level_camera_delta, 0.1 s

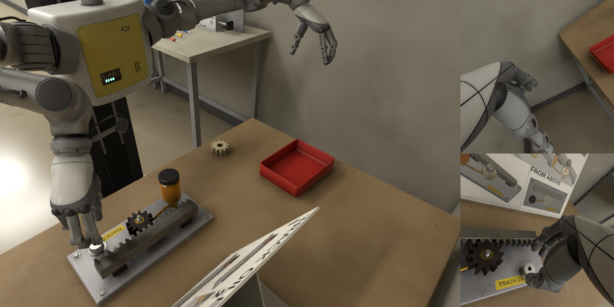R -256 466 373, 1 100 0, 13 0 -99, 41, tips 14 22 134, 26 79 135, 6 79 135, -11 46 64. L 253 331 945, 0 100 0, -80 0 60, 104, tips 9 10 133, 25 -112 135, 7 -113 135, -11 -113 131. Base. Camera 542, 1 61 79, 100 -1 0

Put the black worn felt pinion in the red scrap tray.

R525468511500534501519t498490500i500510500m500511500r500499505 L501500500500500500500 B500500500
